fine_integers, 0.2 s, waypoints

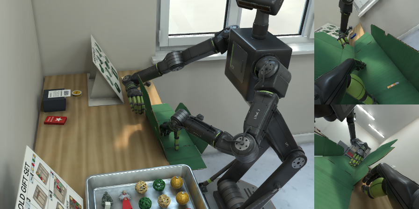R 504 -190 831, -7 69 -72, -7 72 69, 5, tips 15 37 124, 21 57 125, 4 57 126, -12 58 122, -28 59 109. L 398 63 815, 1 -3 -100, -15 99 -3, 96, tips 15 14 122, 21 -107 124, 5 -106 125, -13 -108 121, -28 -105 101. Base. Camera 738 1356 1791, -17 -84 -51, -98 19 2
50389,-18999,83095,1359,-28765,-11621,451,1525,3712,12415,2093,5670,12533,441,5656,12559,-1221,5763,12190,-2795,5872,10945,39810,6275,81517,-2432,31210,-493,9600,1500,1363,12248,2108,-10735,12355,475,-10561,12550,-1251,-10771,12099,-2810,-10540,10150,0,0,0

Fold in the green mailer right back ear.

50496,-19039,82971,1354,-28746,-11635,481,1472,3634,12478,2093,5678,12534,443,5675,12568,-1222,5756,12192,-2787,5868,10947,39608,6519,80099,-2485,31403,295,9600,1578,1304,12232,2102,-10730,12357,192,-11193,12626,-1258,-10774,12146,-2813,-10536,10153,-1,0,1
